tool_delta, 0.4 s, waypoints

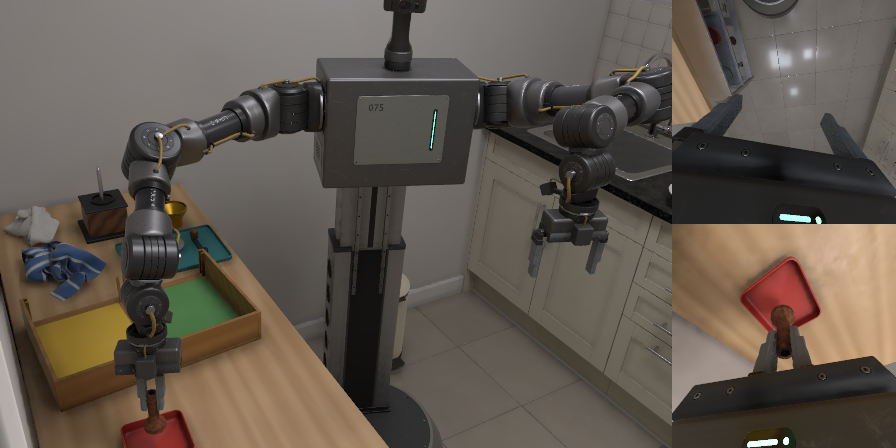R -295 893 903, 2 99 -17, 99 0 12, 18. L 470 684 1084, 0 100 0, 99 0 16, 110. Base. Camera 1010, 2 49 87, 100 -5 0

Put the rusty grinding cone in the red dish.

R503501516500500500482 L500500500 B500500500
